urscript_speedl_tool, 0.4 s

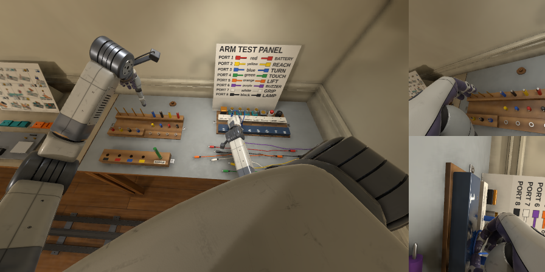R 215 704 527, 66 64 38, -48 -3 88, 0, tips 17 32 106, 20 48 107, 6 44 74, -10 41 66, -22 39 59. L -256 385 446, 0 100 0, 46 0 -89, 96, tips 15 12 123, 21 -106 124, 4 -106 125, -13 -107 122, -28 -104 102. Base. Camera 741, 0 84 54, 100 0 0

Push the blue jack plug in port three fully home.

speedl(in_tool([0.001, 0.033, -0.003, 0.00, -0.01, 0.00]), a=5) # right
rq_move(254) # right
set_thumb([0.001, 0.016, -0.005]) # right
set_index([0.001, -0.012, -0.006]) # right
set_middle([0.000, 0.000, -0.014]) # right
set_ring([0.000, 0.000, -0.013]) # right
set_little([0.002, 0.000, -0.009]) # right
speedl(in_tool([0.000, 0.000, 0.000, 0.00, 0.00, 0.00]), a=5) # left
rq_move(0) # left
set_thumb([0.000, 0.000, 0.000]) # left
set_index([0.000, 0.000, 0.000]) # left
set_middle([0.000, 0.000, 0.000]) # left
set_ring([0.000, 0.000, 0.000]) # left
set_little([0.000, 0.000, 0.000]) # left
set_base([0.000, 0.000, 0.000])
